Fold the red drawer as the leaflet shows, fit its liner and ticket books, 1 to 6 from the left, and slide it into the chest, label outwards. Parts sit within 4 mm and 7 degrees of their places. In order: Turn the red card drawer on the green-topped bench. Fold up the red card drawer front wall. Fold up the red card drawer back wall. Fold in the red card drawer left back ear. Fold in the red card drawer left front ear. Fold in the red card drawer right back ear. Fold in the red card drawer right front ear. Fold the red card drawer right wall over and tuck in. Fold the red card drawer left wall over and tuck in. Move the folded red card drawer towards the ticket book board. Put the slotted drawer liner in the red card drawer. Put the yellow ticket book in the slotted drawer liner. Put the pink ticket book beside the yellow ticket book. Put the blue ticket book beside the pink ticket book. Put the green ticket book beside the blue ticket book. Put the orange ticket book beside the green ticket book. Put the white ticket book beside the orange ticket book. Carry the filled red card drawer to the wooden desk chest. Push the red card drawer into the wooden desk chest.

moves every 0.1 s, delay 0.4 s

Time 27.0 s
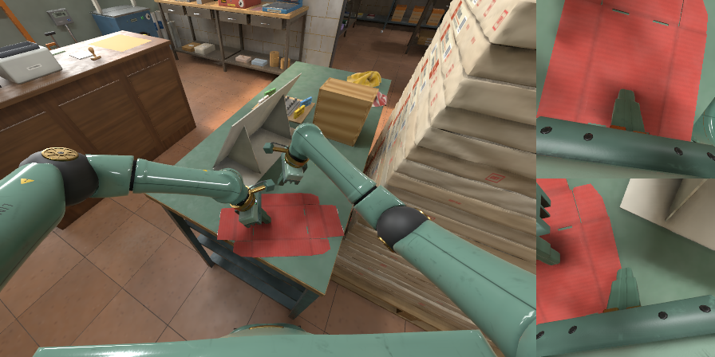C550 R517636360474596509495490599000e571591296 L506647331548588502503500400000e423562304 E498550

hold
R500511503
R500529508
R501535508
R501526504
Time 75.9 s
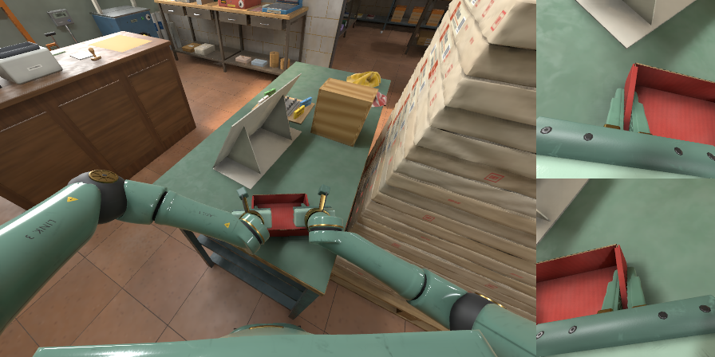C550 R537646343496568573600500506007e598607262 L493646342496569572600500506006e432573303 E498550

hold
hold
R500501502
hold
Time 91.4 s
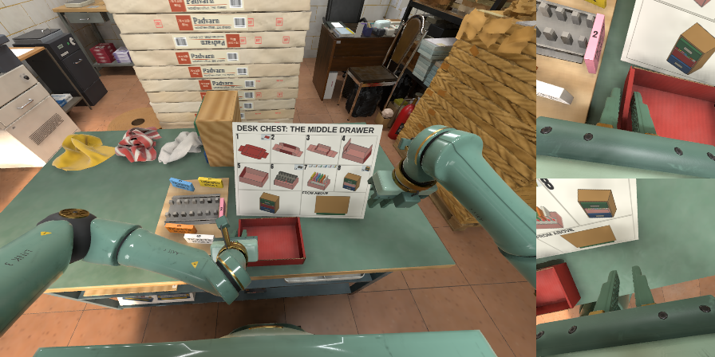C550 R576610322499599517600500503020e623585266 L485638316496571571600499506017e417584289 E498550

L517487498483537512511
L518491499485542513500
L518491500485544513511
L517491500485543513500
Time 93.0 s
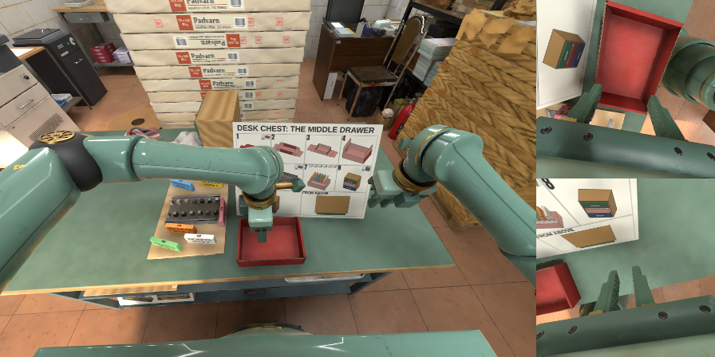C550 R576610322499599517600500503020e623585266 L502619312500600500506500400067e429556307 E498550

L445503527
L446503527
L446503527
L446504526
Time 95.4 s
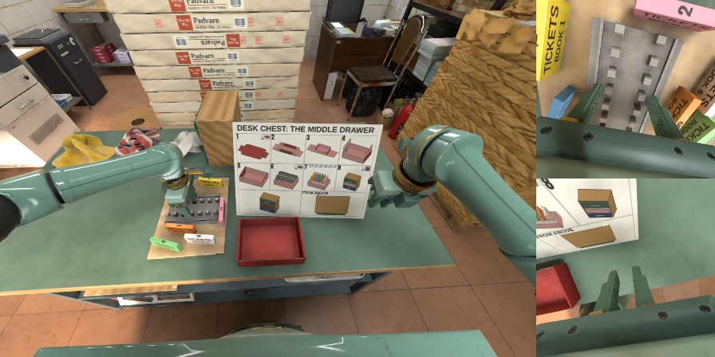C550 R576610322499599517600500503020e623585266 L442643340501600499507499400067e398567287 E498550

L500502499501500500494
L500500499
L500500499500500500494
hold
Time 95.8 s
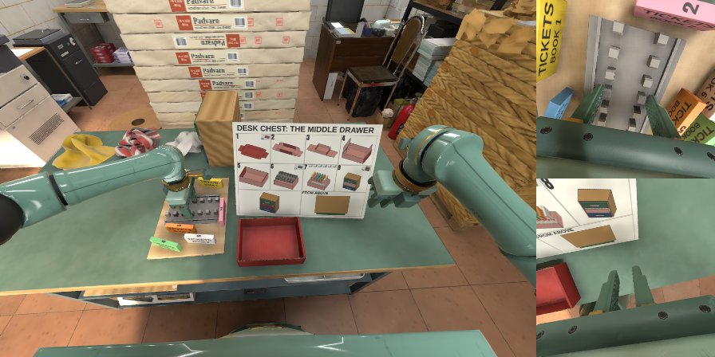C550 R576610322499599517600500503020e623585266 L442644340501600500507500400061e398567287 E498550

hold
hold
L500481500
L501462499
L504455496
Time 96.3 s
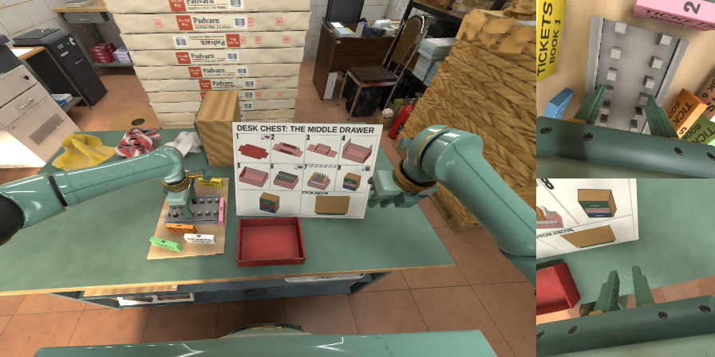C550 R576610322499599517600500503020e623585266 L442644340501600500507500400057e397567287 E498550

L509460490500500501500
L520474477
L533489465501500502500
L540496462
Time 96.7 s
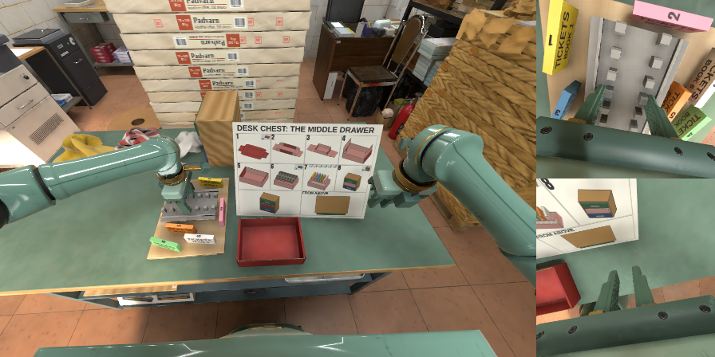C550 R576610322499599517600500503020e623585266 L443631339501600501507501400057e394561287 E498550

L544498464501501502500
L547499469501501502500
L550499475502500502500
L553499483502500501500
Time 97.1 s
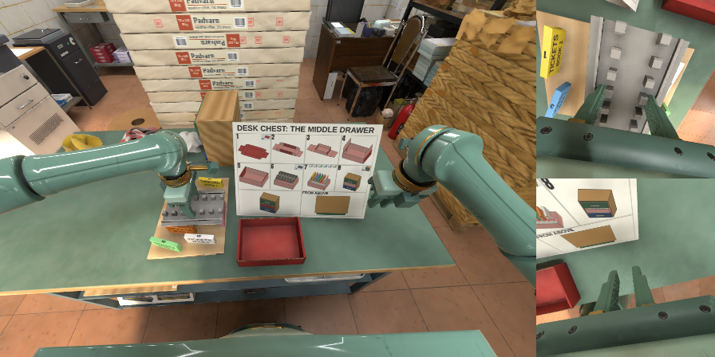C550 R576610322499599517600500503020e623585266 L456625327498600502507503400057e395558289 E498550

L555499489501501501500
L556499492501501502500
L554500493502500502500
L547504492502500501500
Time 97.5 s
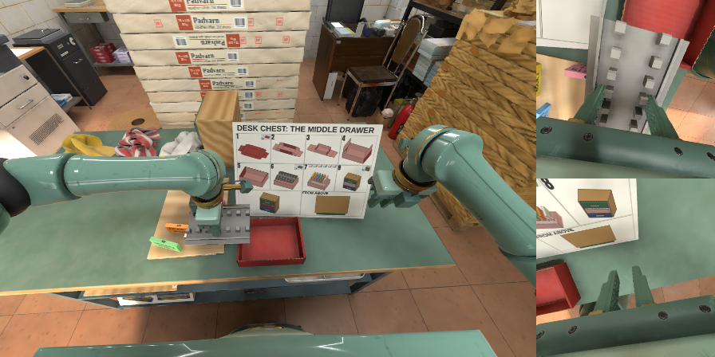C550 R576610322500599517600500503020e623585266 L477625316495600505506506400057e410559299 E498550

L538507491
L521505494501501500500
hold
hold
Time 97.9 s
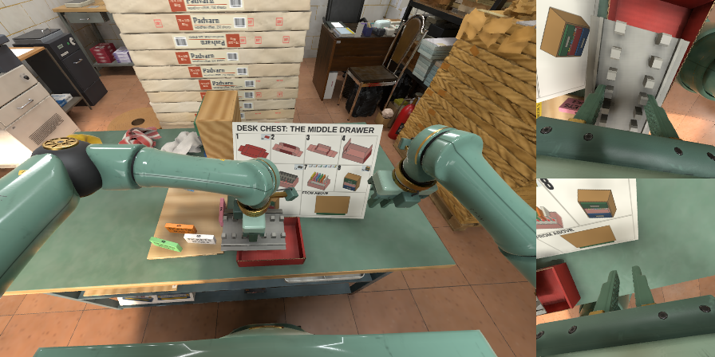C550 R576610322500599517600500503020e623585266 L500625313491599507505508400057e433559307 E498550

L499500499
L500501500
L500508500501499499500
L499515500
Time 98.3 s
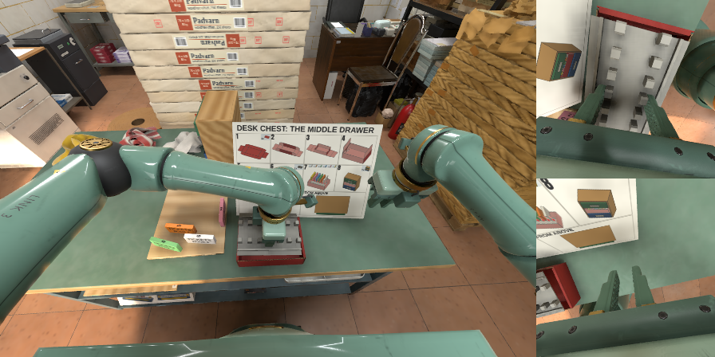C550 R576610322500599517600500503020e623585266 L506627311491599508504509400057e439560307 E498550

L501512498501500499500
L503506496
L503509497499500498500
L501516499497500496500
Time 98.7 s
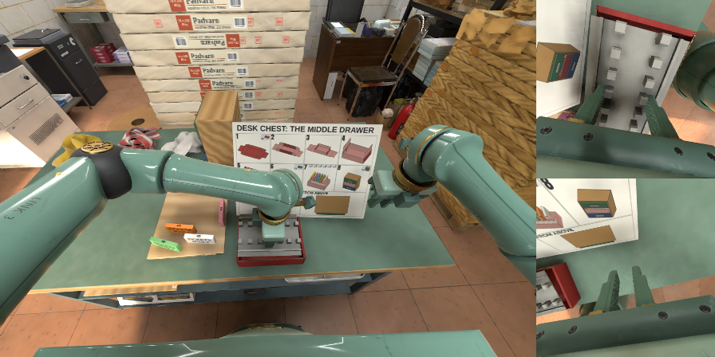C550 R576610322499599517600500503020e623585266 L506631311492599509505509401057e439563306 E498550

L498523501495500494500e488524489
L498526501494500493500
L499523500496500495500
L499517500
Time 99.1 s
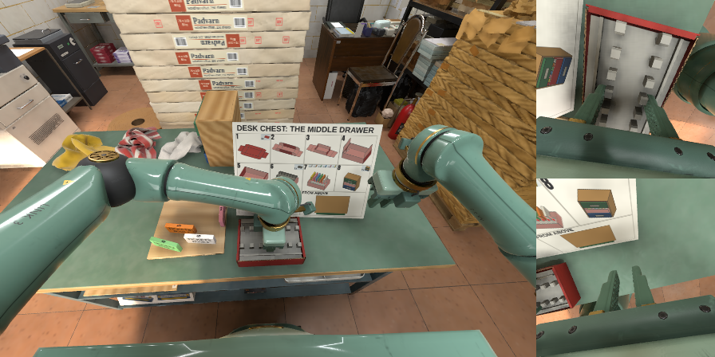C550 R576610322499599517600500503020e623585266 L507636311495600507505507400057e438567305 E498550

L500508500
hold
hold
L500500500500500500500
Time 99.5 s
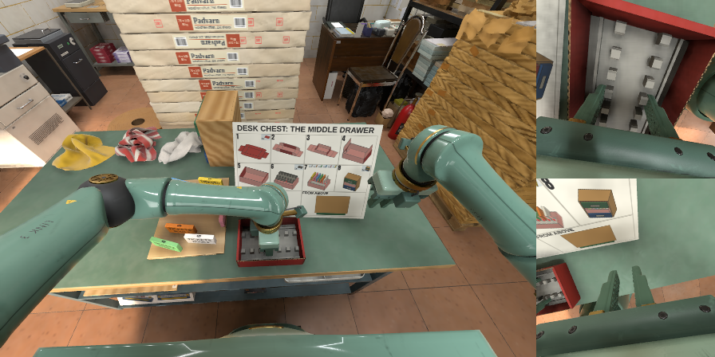C550 R576611322499599517600500503020e623585266 L506646311502600501505501400057e435576300 E498550

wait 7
L500500500500500500514
L500500500500500500511
hold
hold
L500496500
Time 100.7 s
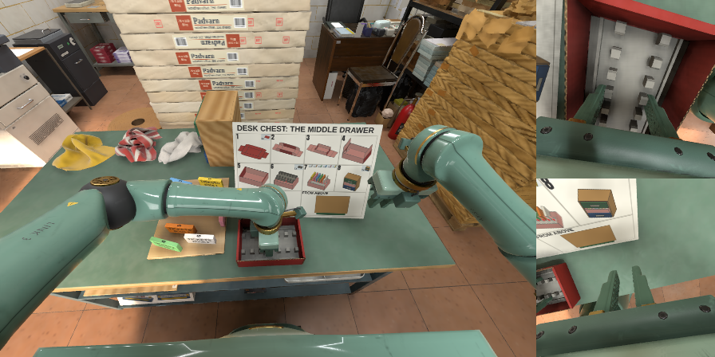C550 R576611322499599517600500503020e623585266 L506646311502600501505500400059e435576300 E498550

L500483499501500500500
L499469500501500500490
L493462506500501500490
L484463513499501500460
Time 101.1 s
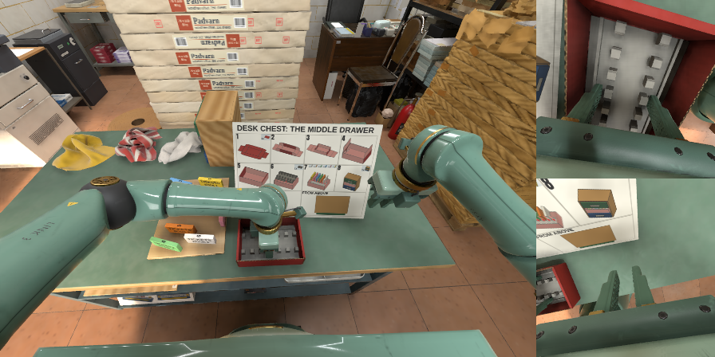C550 R576611322499599517600500503020e623585266 L506645311502600501505500400066e435575301 E498550

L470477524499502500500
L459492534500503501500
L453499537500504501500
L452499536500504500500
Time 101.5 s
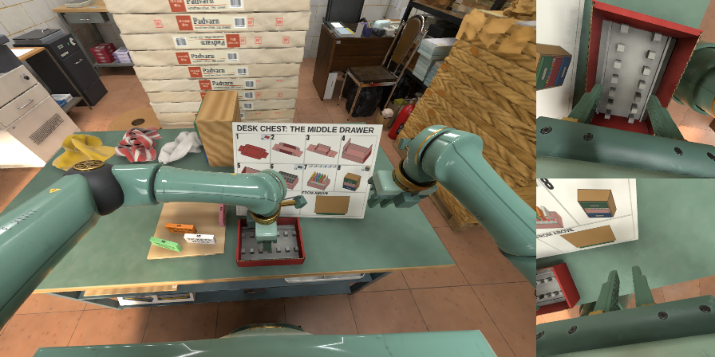C550 R576611322499599517600500503020e623585266 L503630314502600501504501400054e430566304 E498550

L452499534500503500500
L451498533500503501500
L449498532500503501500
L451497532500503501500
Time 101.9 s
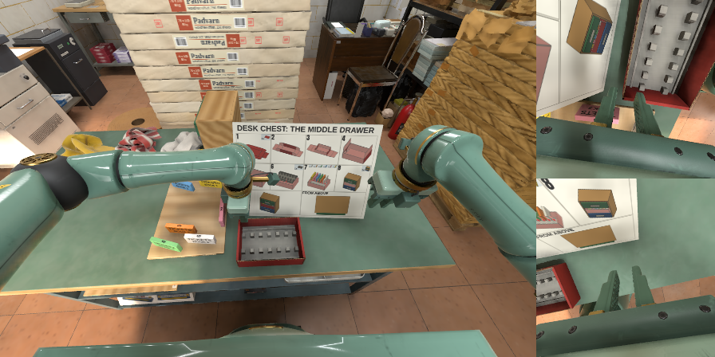C550 R576611322499599517600500503020e623585266 L483628329502600501499501400026e416563300 E498550

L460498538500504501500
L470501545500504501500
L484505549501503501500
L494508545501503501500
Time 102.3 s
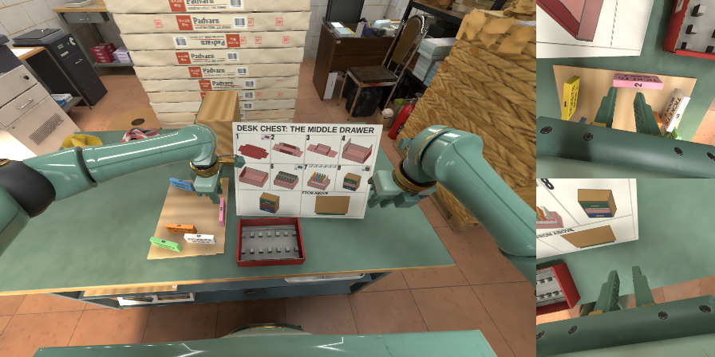C550 R576610322499599517600500503020e623585266 L462627343501600500494500400026e407561296 E498550

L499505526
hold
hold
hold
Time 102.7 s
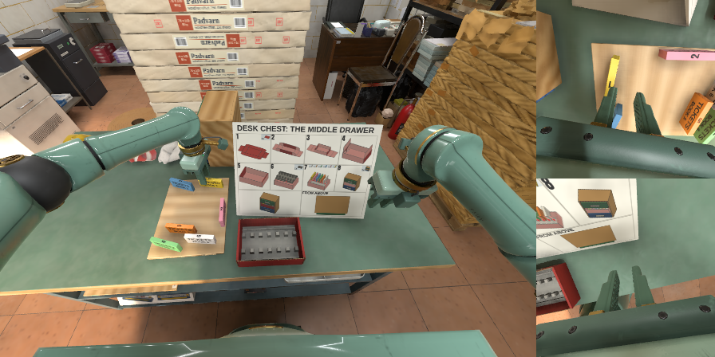C550 R576611322500599517600500503020e623585266 L453629363501600499489499401026e418562301 E498550

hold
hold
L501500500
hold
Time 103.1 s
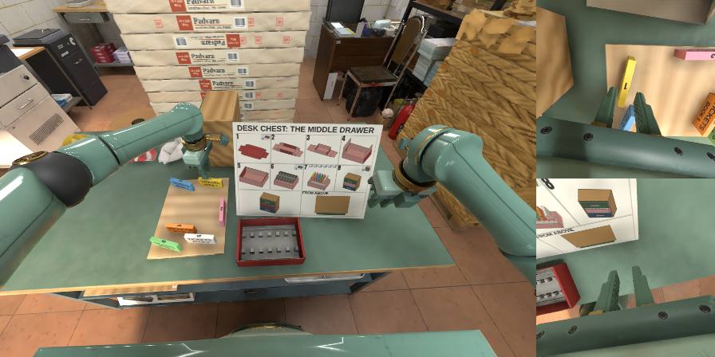C550 R576610322500599517600500503020e623585266 L453629366500600500488500401026e420562302 E498550

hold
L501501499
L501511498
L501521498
